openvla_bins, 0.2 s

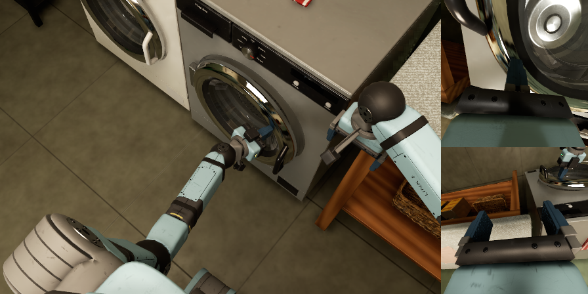R 276 -1 958, 1 42 91, -76 -58 28, 94. L 142 -45 1418, 79 -41 46, -59 -73 35, 0. Camera 1836, -1 -42 -91

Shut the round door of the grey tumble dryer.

128 128 128 128 128 128 255 131 126 129 126 128 127 1
